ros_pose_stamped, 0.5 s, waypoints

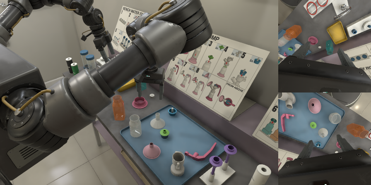R 497 -203 205, 0 0 -100, -45 89 0, 78. L 585 148 244, 15 -21 -97, 84 54 1, 92. Base. Camera -8 -644 710, 57 57 -59, 68 -74 -6
right_pose: {position: {x: 0.4967, y: -0.2027, z: 0.2052}, orientation: {x: -0.234, y: 0.972, z: -0.001, w: 0.002}}
right_gripper: {position: 0.0780}
left_pose: {position: {x: 0.5853, y: 0.1479, z: 0.2437}, orientation: {x: 0.477, y: 0.870, z: -0.056, w: 0.114}}
left_gripper: {position: 0.0920}
base: {forward: 0.0000, left: 0.0000, turn_left: 0.000}

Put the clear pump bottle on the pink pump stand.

right_pose: {position: {x: 0.4596, y: -0.1799, z: 0.1810}, orientation: {x: -0.317, y: 0.948, z: -0.001, w: 0.001}}
right_gripper: {position: 0.0680}
left_pose: {position: {x: 0.5811, y: 0.1207, z: 0.2442}, orientation: {x: 0.649, y: 0.738, z: -0.043, w: 0.177}}
left_gripper: {position: 0.0880}
